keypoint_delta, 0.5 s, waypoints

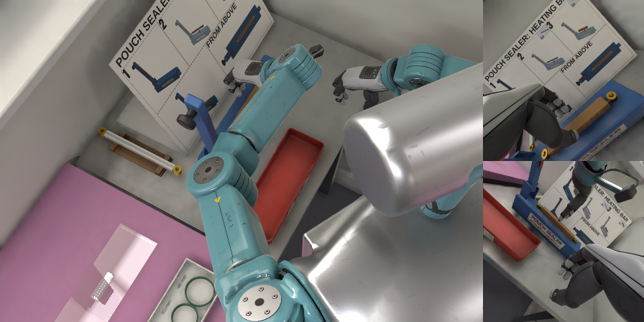R 234 1207 704, -1 100 0, -87 0 49, 30, tips 15 24 124, 21 69 125, 4 70 125. L 14 1184 715, 0 100 0, 87 0 -49, 38, tips 15 -20 124, 21 -74 126, 4 -73 125. Base. Camera 1294, -1 91 42, 100 1 0

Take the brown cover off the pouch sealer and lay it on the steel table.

R500500500504500498496500502t500500500i500500500m500500500 L500531500492500504508500495t500496500i500503499m500503500 B500500500
